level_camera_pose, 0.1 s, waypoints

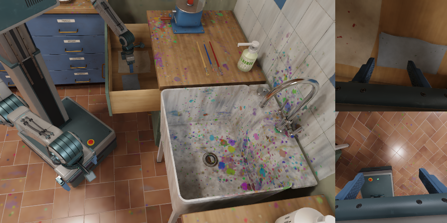R -219 831 293, 0 100 0, -59 0 -81, 110. L -127 1103 1090, 7 100 -6, 30 -8 -95, 65. Camera 1795, 8 82 57, 100 -10 0
R445708323500600500441500419110 L468776522507600494530492405065

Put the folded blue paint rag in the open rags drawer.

L471763515508600496530493405076
